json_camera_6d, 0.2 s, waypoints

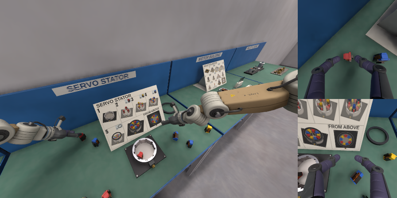R 108 127 599, -34 27 90, 85 -32 42, 37, tips 0 -27 146, 0 27 147. L -444 208 602, 15 33 93, 96 16 -22, 36, tips 0 27 146, 0 -26 147. Base. Head -1 37. Camera 613, 0 -80 -60
{"right": {"position": [0.108, 0.127, 0.599], "rotation": [-0.396, -0.910, 0.121, 0.852, -0.315, 0.418], "gripper": 0.037, "thumb": [0.000, -0.027, 0.146], "index": [0.000, 0.027, 0.147]}, "left": {"position": [-0.444, 0.208, 0.602], "rotation": [0.223, -0.930, 0.291, 0.963, 0.163, -0.216], "gripper": 0.036, "thumb": [0.000, 0.027, 0.146], "index": [0.000, -0.026, 0.147]}, "base": [0.000, 0.000, 0.000], "head": [-0.023, 0.640]}

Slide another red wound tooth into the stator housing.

{"right": {"position": [0.108, 0.127, 0.600], "rotation": [-0.397, -0.910, 0.120, 0.851, -0.315, 0.421], "gripper": 0.038, "thumb": [0.000, -0.027, 0.146], "index": [0.000, 0.027, 0.147]}, "left": {"position": [-0.443, 0.220, 0.621], "rotation": [0.216, -0.931, 0.293, 0.965, 0.157, -0.210], "gripper": 0.036, "thumb": [0.000, 0.027, 0.146], "index": [0.000, -0.027, 0.146]}, "base": [0.000, 0.000, 0.000], "head": [-0.023, 0.640]}
